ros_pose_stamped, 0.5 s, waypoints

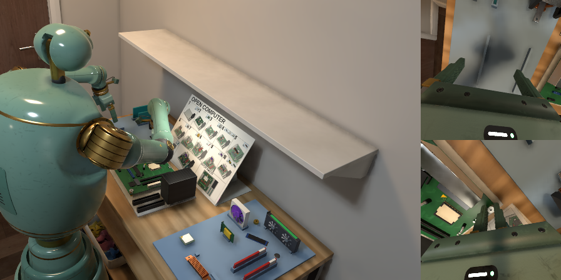R 521 48 43, 0 0 -100, 71 70 0, 15. L 468 320 123, 25 -4 -97, -17 -98 0, 110. Base. Camera -404 -942 964, 68 51 -53, 66 -75 11
right_pose: {position: {x: 0.5208, y: 0.0482, z: 0.0435}, orientation: {x: -0.387, y: -0.922, z: 0.001, w: 0.001}}
right_gripper: {position: 0.0148}
left_pose: {position: {x: 0.4677, y: 0.3197, z: 0.1232}, orientation: {x: 0.988, y: -0.087, z: 0.128, w: 0.012}}
left_gripper: {position: 0.1097}
base: {forward: 0.0000, left: 0.0000, turn_left: 0.000}

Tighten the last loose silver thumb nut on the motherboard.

right_pose: {position: {x: 0.5215, y: 0.0486, z: 0.0439}, orientation: {x: -0.807, y: -0.591, z: 0.003, w: -0.002}}
right_gripper: {position: 0.0000}
left_pose: {position: {x: 0.4677, y: 0.3195, z: 0.1233}, orientation: {x: 0.988, y: -0.087, z: 0.128, w: 0.012}}
